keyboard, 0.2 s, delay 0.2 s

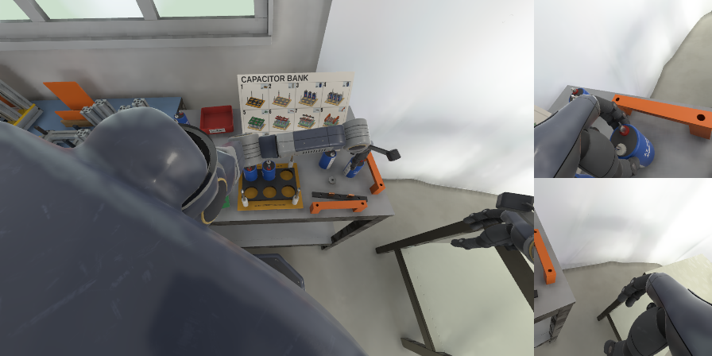R 447 407 96, -7 99 10, 80 0 60, 57, tips 15 11 125, 24 83 125, 6 83 125, -10 40 66, -22 40 59. L 336 548 388, 11 99 -9, -66 0 -75, 43, tips 15 -17 124, 24 -74 125, 6 -76 125, -10 -40 59, -21 -40 54. Base. Head 43 60. Camera 623, 0 86 50, 100 0 0

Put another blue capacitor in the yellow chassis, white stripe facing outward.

L> a3 r18 e1 x15 ring 0 -1 -1 little 0 -1 -1
